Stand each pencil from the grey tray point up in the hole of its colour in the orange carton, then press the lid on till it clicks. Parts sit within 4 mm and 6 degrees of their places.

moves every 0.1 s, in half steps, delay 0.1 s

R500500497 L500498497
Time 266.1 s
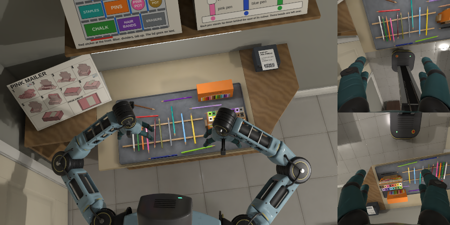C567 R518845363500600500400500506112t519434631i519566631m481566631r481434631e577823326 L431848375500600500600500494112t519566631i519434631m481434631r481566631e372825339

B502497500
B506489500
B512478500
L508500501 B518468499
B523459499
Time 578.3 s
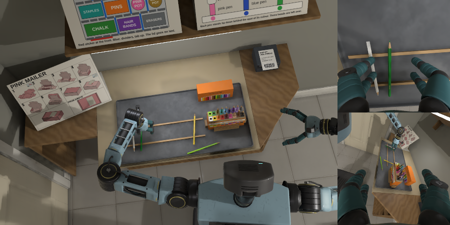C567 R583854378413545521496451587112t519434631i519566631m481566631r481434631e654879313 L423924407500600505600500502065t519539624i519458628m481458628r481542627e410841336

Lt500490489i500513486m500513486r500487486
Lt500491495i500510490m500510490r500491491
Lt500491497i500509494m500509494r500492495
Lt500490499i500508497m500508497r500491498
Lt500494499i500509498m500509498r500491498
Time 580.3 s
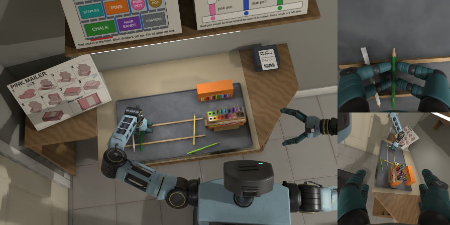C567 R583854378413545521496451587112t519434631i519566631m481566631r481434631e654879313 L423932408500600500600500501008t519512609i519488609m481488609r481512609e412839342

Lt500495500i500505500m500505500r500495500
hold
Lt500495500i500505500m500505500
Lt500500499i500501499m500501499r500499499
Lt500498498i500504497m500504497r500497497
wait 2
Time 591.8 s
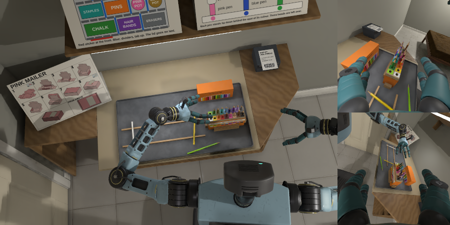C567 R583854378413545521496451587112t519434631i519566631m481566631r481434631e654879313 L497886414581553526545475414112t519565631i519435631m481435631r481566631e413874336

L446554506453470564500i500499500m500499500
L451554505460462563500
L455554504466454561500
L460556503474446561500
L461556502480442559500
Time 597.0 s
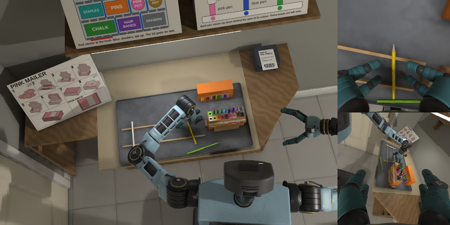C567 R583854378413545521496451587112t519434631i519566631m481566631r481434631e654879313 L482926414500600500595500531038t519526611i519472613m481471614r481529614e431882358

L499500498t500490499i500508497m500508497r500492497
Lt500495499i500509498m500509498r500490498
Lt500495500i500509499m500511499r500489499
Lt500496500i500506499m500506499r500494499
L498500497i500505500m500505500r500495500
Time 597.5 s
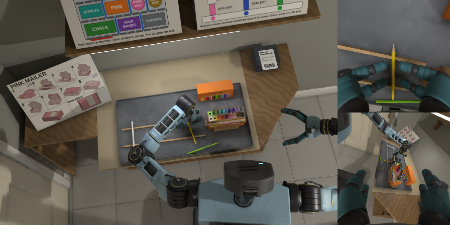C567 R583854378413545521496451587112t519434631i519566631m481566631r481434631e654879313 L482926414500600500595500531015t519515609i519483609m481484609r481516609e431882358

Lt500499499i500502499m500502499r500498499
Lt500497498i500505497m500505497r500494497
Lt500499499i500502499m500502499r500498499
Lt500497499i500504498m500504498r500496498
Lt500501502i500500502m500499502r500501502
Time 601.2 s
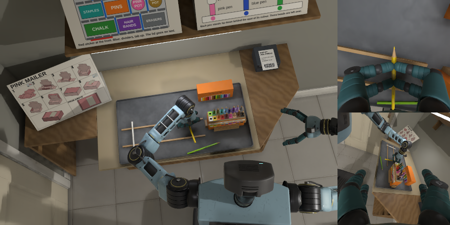C567 R583854378413545521496451587112t519434631i519566631m481566631r481434631e654879313 L482926414500600500595500530000t519507608i519493608m481493608r481507608e431881358

L499472496506502485500
L502468496508502481500
L502466496511504479500
L505464496513504475500
L508464497514506472500
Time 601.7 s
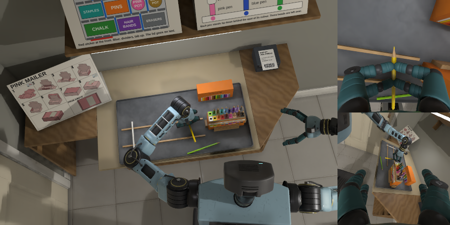C567 R583854378413544521496451587112t519434631i519566631m481566631r481434631e654879313 L482920414513599506595485528000t519507608i519493608m481493608r481507608e426880353

L510462497514506469500e473498465
L512462496516506468500
L512462496517506467500
L512462496517508467500
L512462496517508467500
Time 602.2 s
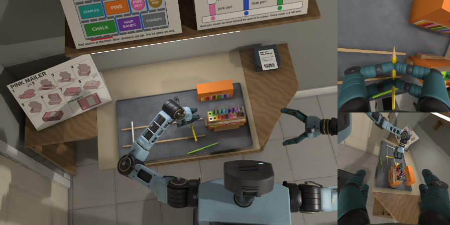C567 R583854378413544521496451587112t519434631i519566631m481566631r481434631e654879313 L485912414535592516590462521000t519507608i519493608m481493608r481507608e420878346

L515464496518508468500
L515464496518508468500
L515464496520508470500
L516462495520508470500
L516462495521508471500
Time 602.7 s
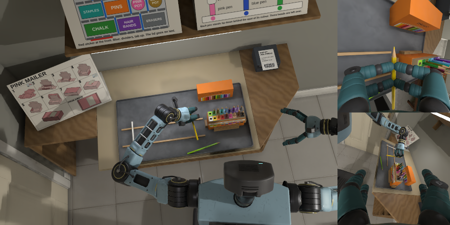C567 R583854378413544521496451587112t519434631i519566631m481566631r481434631e654879313 L489905413555580525581442509000t519507608i519493608m481493608r481507608e415876338

L519462495524510472500
L519462495525510473500
L522462496525510473500
L521462494526510475500
L521462494529508475500
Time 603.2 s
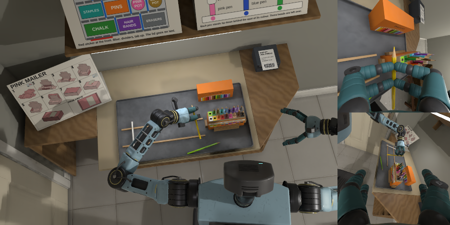C567 R583854378413544521496451587112t519434631i519566631m481566631r481434631e654879313 L493897413570563533568427493000t519507608i519493608m481493608r481507608e412874332

L524462495530510477500
L525462496531508478500
L525462496533510480500
L525462496535508480500
L524460495538508484500
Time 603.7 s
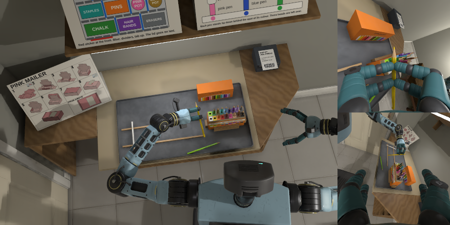C567 R583854378413545521496451587112t519434631i519566631m481566631r481434631e654879313 L499889412581544540556422472000t519507607i519493608m481493608r481507608e412877328

L524458495539508485500
L525458493540508490500
L526460495541506491500
L528462494544506494500
L528464494545504496500
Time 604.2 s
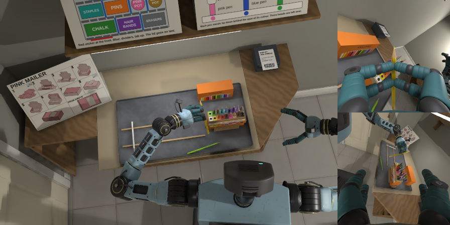C567 R583854378413545521496451587112t519434631i519566631m481566631r481434631e654879313 L504880412585525545549430448000t519507607i519493608m481493608r481507608e415883325

L525464493546504500500
L525466493547504502500
L525470496548504503500
L525472496548504506500
L524476495547502509500
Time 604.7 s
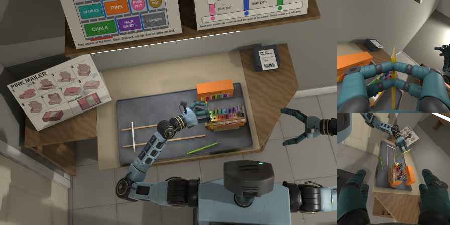C567 R583854378413545521496451587112t519434631i519566631m481566631r481434631e654879313 L509873411587511549548452426000t519507607i519493608m481493608r481507608e419890325

L524480495549502511500
L519484495547502512500
L516488495545502513500
L515494496541502514500
L512498496535500513500
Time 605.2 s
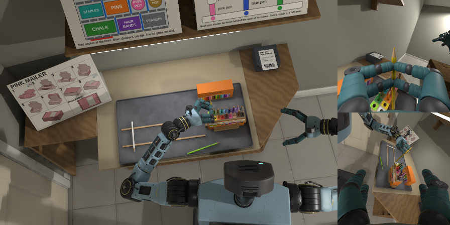C567 R583854378413545521496451587112t519434631i519566631m481566631r481434631e654879313 L513870411587503550550483415000t519507607i519493608m481493608r481507608e422894326

L509504498527500509500
L506508498520500507500
L503512498515500506500
L502514496511500504500
L500512497
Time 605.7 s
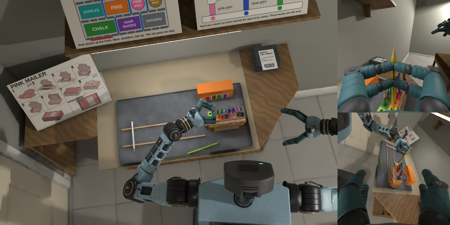C567 R583854378413545521496451587112t519434631i519566631m481566631r481434631e654879313 L515872411587501550550499413000t519507607i519493608m481493608r481507608e424897325

hold
Lt500496497i500508493
hold
hold
L504504499
L511508501
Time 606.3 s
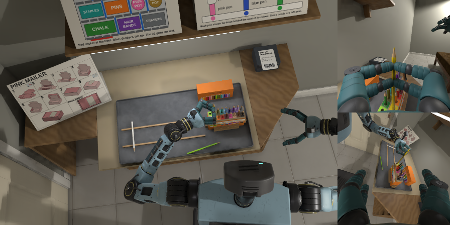C567 R583854378413545521496451587112t519434631i519566631m481566631r481434631e654879313 L515873411587500550550500413000t519507607i519493608m481493608r481507608e425897324

L511510501
L506510501
L502506499
hold
hold
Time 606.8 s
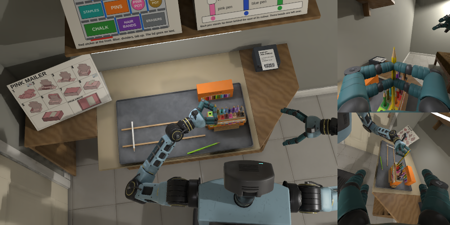C567 R583854378413545521496451587112t519434631i519566631m481566631r481434631e654879313 L517875411587500550550500413000t519507607i519493608m481493608r481507608e426898325

hold
L500506497
L500514497
L500520497
L499524498
L499530498501500502500
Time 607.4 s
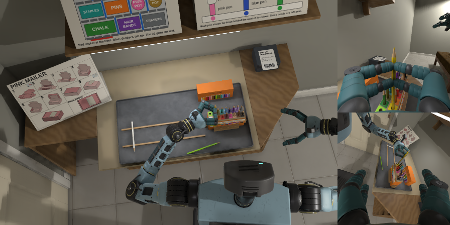C567 R583854378413545521496451587112t519434631i519566631m481566631r481434631e654879313 L517878411587500550550500413000t519507607i519493608m481493608r481507608e427899324

L500540497
L502556499500500503500
L502570499
L503580500
L503584500
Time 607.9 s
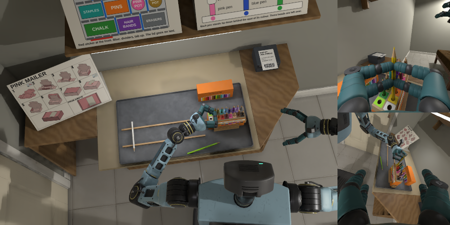C567 R583854378413545521496451587112t519434631i519566631m481566631r481434631e654879313 L517889411587501550550500413000t519507608i519493608m481493608r481507608e431904319

L502562499498500501500
L503536498
hold
hold
hold
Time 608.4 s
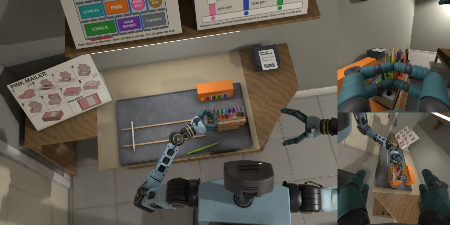C567 R583854378413545521496451587112t519434631i519566631m481566631r481434631e654879313 L517898411587502550550500413000t519507608i519493608m481493608r481507608e434906317

hold
L502498499t500498498i500504496m500504497r500496497
Lt500501500i500500501m500500501r500499500
Lt500502500i500498500m500498500r500502500
Lt500503500i500496500m500497500r500504500
hold
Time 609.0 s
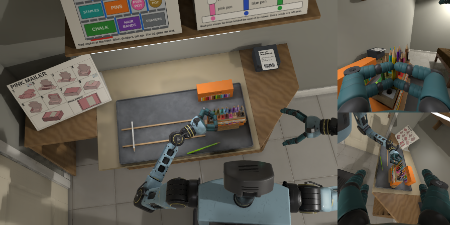C567 R583854378413545521496451587112t519434631i519566631m481566631r481434631e654879313 L517898411587502550550500413000t519509608i519492608m481492608r481508608e434906317

Li500498500m500498500r500502500
L498498497
L494496495m500499500
L487492493m500499500
L477484487i500499500r500501500
